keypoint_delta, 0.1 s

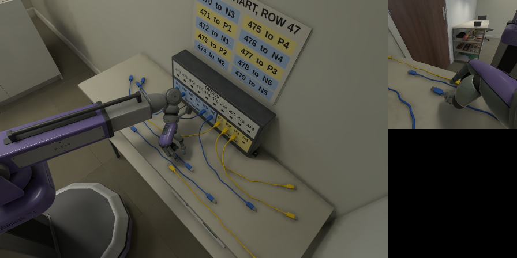R -12 825 437, 50 76 -41, -63 0 -78, 9, tips 15 28 122, 15 67 123, 7 36 87, -8 32 78, -18 32 70. Base. Camera 873, 4 82 56, 100 -5 0

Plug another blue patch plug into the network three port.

R507505494503499505497499498t500500500i500500500m500500500r500500500l500500501 B500500500
